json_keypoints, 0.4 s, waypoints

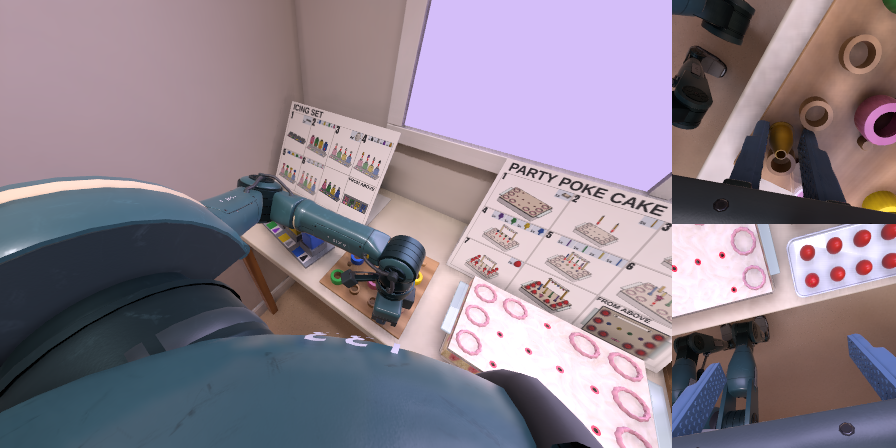R 300 -361 293, 0 0 -100, 0 -100 0, 110. L 325 95 24, 0 0 -100, 95 32 0, 28. Base. Head 38 46. Camera 93 50 533, 55 43 -72, 62 -79 0
{"right": {"points": [300.4, -361.0, 412.7, 300.4, -296.0, 292.7, 300.3, -426.0, 292.7]}, "left": {"points": [325.2, 95.4, 143.7, 347.9, 103.1, 23.8, 302.9, 87.7, 23.7]}, "base": [0.0, 0.0, 0.000], "head": [0.664, 0.804]}

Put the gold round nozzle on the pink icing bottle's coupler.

{"right": {"points": [300.3, -361.0, 412.7, 300.3, -295.9, 292.7, 300.3, -425.9, 292.7]}, "left": {"points": [325.1, 95.4, 145.7, 341.8, 101.1, 25.7, 308.8, 89.8, 25.7]}, "base": [0.0, -0.2, 0.000], "head": [0.662, 0.804]}
